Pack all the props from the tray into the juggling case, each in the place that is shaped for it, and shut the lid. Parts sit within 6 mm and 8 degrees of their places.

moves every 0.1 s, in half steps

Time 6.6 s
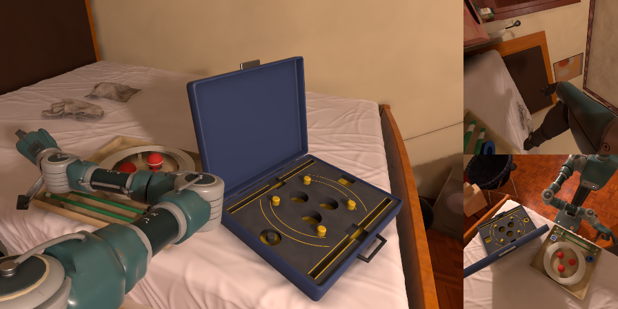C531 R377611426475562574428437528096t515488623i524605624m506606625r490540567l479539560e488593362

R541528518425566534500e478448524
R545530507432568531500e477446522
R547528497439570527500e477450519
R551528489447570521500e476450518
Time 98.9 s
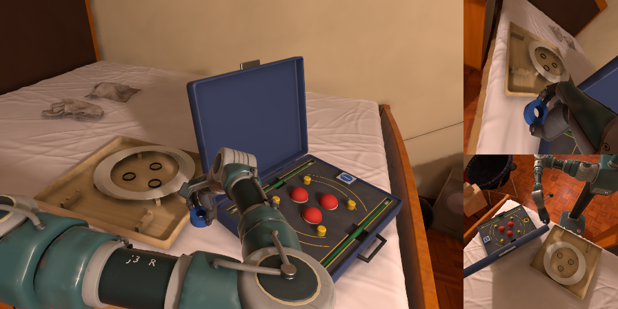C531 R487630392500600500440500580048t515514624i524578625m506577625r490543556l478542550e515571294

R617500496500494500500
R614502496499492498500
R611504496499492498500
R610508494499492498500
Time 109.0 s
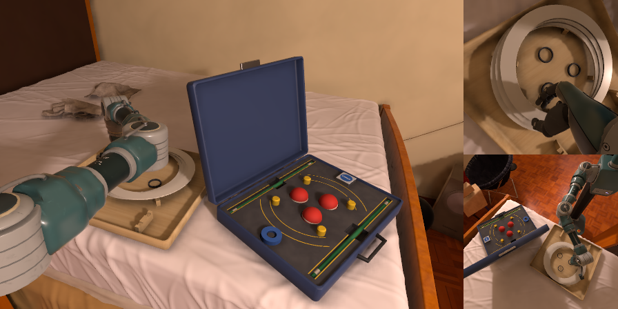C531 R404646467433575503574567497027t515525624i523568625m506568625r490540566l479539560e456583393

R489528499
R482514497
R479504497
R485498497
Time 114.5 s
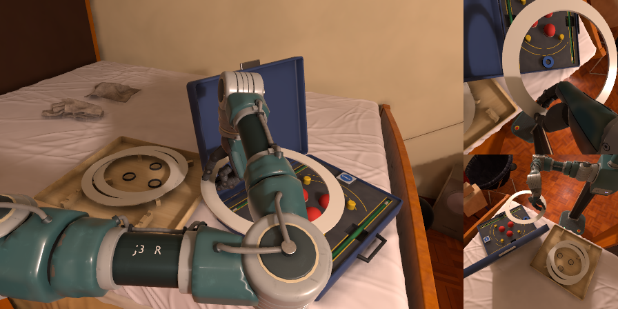C531 R496599387432573501573568499006t515537623i523559625m506557625r490542556l478541551e517569306

R606540534502476499500
R603544536500472500500
R599552540500468500500t501509497m500492496r500501499
R597558541500466503500
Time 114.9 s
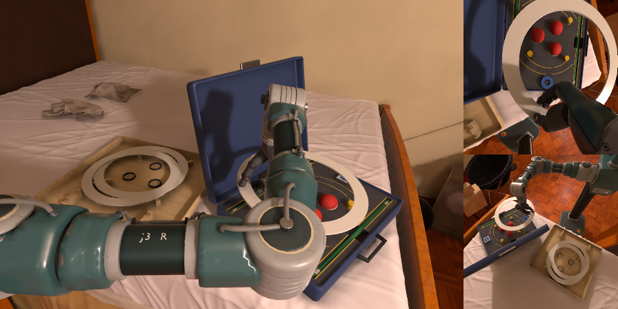C531 R517609394432572487571569514006t515537623i523559625m506557625r490543556l478541551e517569313

R591562541500464503500
R585564539500462503500
R574564535498460501500
R563562531498462501500
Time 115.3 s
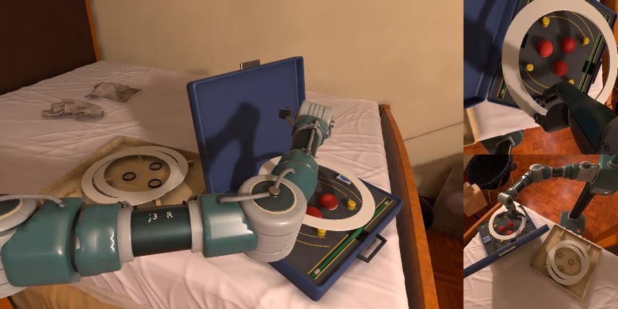C531 R534621401435569468561573530006t515537623i523559625m507557625r490543556l478541551e516573330

R547556526498468501500e475504589
R530548517498476501500e475500570
R516536510499486498500
R505530503500494497500
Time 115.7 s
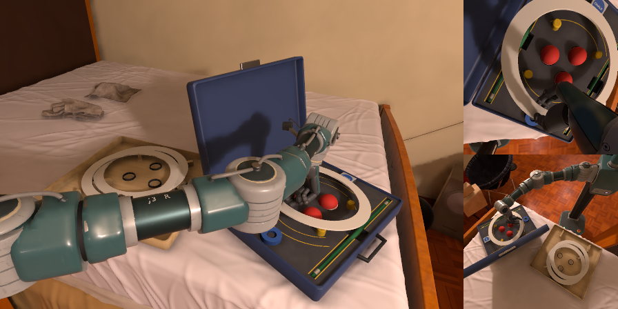C531 R540631404439567457555575538006t515537623i523559625m507557625r490543556l478541551e511574344

R502518499
R497508497
hold
hold
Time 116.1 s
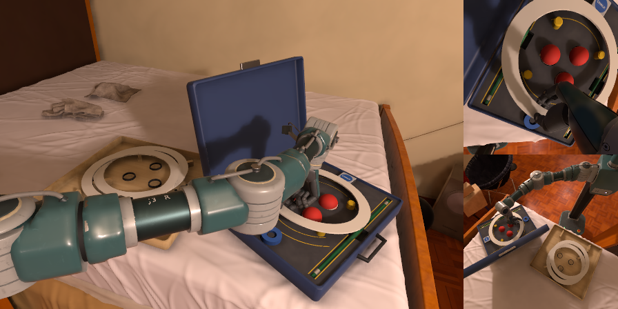C531 R540633404439567458555574538006t515537623i523559625m507557625r490543556l478541551e511575345

hold
R497510497503500497500
R498522494505500496500
R498532494
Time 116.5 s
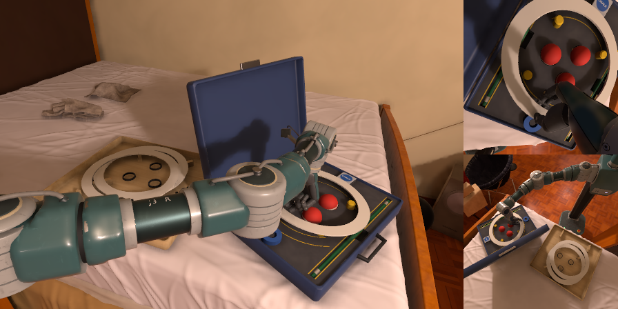C531 R540636403440568458556573539006t515537623i523559625m507557625r490543556l478541551e512576343

R496532495
R497530497
R497524497
R499512498
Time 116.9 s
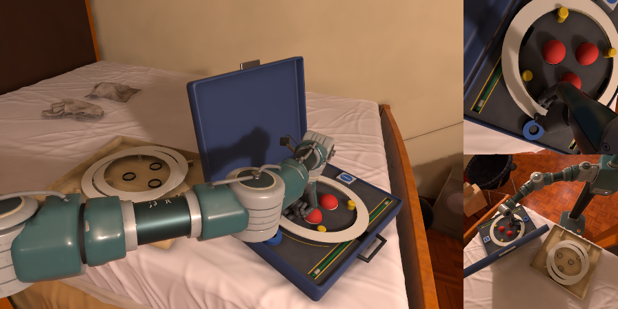C531 R540642403440568459556573539005t515537623i523559625m507556625r490543556l478541551e511578343

hold
hold
hold
R495496497t501504499i500497499m500496498
R493496495t500501500i500499500m500499500
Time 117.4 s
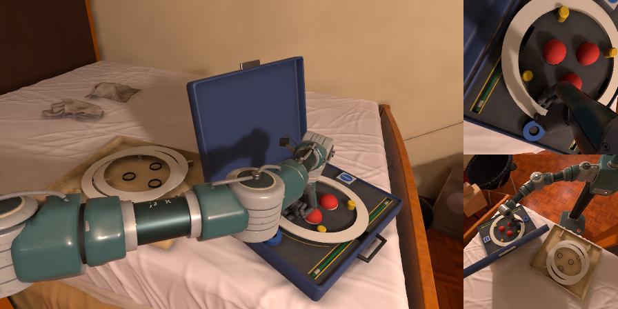C531 R540642403440569459556573539006t515537624i523559625m507557625r490543556l478541551e511578343

R493494495t500499500i500501500m500501500
R496494495t500498500i500502500m500502500
R493494495500500500500t500498500i500502500m500502500
R493494495500500497500t500497500i500502500m500502499
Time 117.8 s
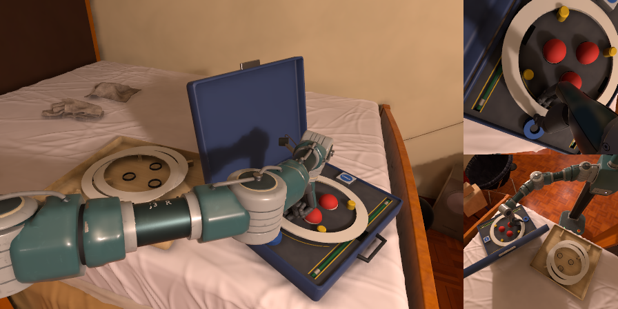C531 R539642403440569459556573539011t515535624i523562625m507560626r490543556l478541551e512578342

R493494495508500485500t500490500i500509500m500511499r500499504l500499502
R495496494518500475500i500511499m499511499l500498505
R495498494523500468500t500493501i500508500m499509500r500498507l500499504
R496500495524500467500t500497501
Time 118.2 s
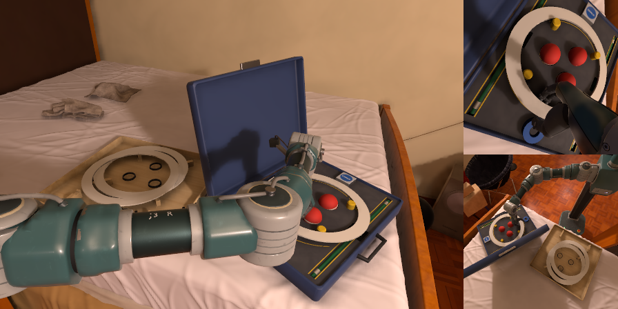C531 R539642402454583467568556547031t515525624i523572625m506571625r490541562l478540556e516575330

R497502500524500467500i500500501r500501503l501500502
R499502498522500471500t500499500m500499500r500500502
R501500502515500480500r500500502l500500502
R505496503l500500502
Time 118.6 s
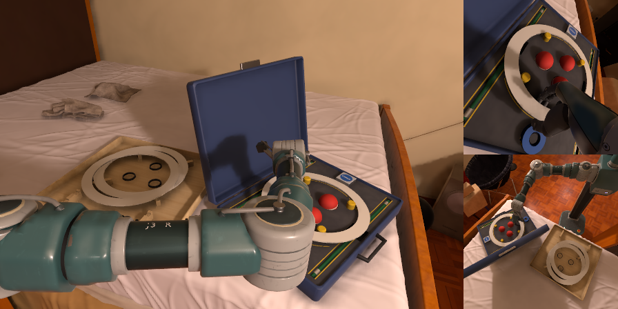C531 R540642403470593479576537553032t515524624i523571626m506571625r490541565l478540558e517573320

R504480505m500499500r500499501
R498462501
R489452496500492500500i500498499l500499501
R482450491497482500500
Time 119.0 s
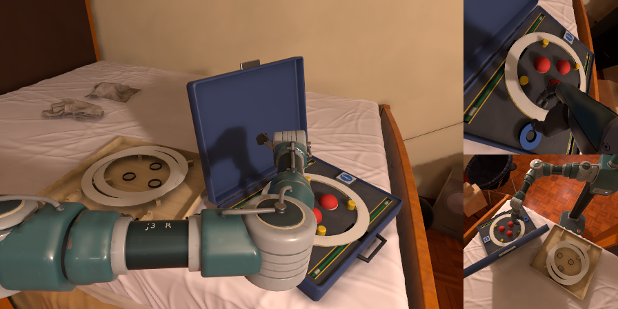C531 R540636403471593477575537555031t515524624i523570625m506570625r490540566l478539559e517573319

R474450491496472498500i500499500
R464448491495464497500
R457448489493460498500l501500500
R453448487493460498500
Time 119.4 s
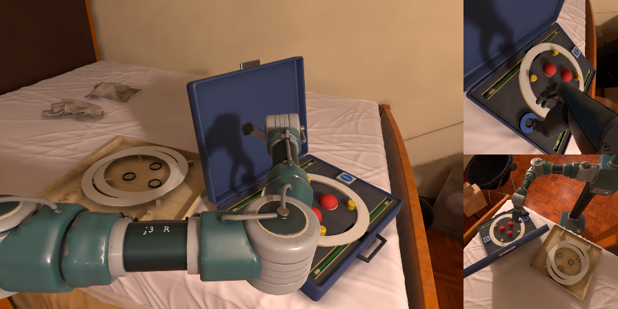C531 R533625401479592467559538571031t515524624i523570626m506570625r490540566l479539560e517571317

R450452487493460498500
R447450487496460498500
R442452486494462499500
R437450487493462498500
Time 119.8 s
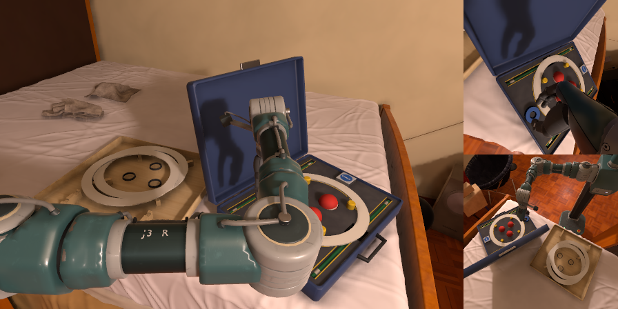C531 R523616398491591460539541583031t515524624i523570626m506570625r490540566l479539560e517570315

R434450490493460498500
R431450492493460498500
R425454492493462498500
R422456494493462498500
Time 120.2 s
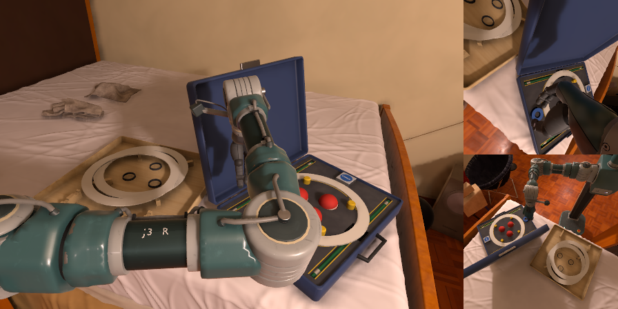C531 R509606397505589455516544588031t515524624i523570626m506570625r490540566l479539560e517570317

R418458496493462498500
R416460500493460498500e494492539
R411468506490460498500e491490549
R408476514490462498500e489490561
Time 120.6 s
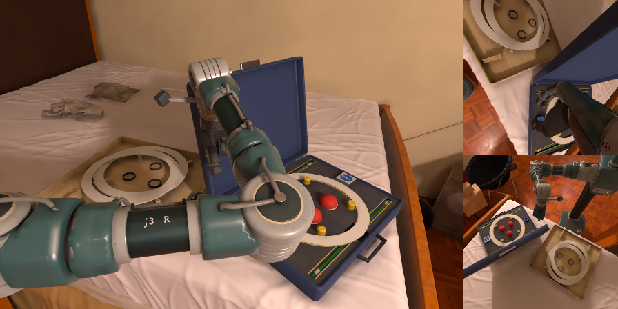C531 R495599397518587454494548588031t515524624i523570626m506570625r490540566l479539560e516569325

R406482524490462498500e482490575
R405488533492462499500
R408498543492462499500
R413512552492462499500
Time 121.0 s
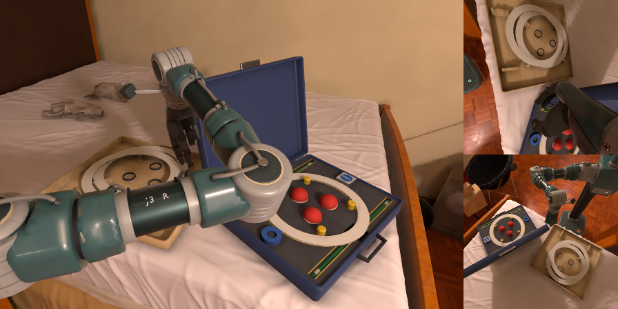C531 R475597406533583455469554578031t515524624i523570626m506570625r490540566l479539560e512567342

R422524560492462499500
R432534565492462499500
R441538567492460499500
R449544566493460498500
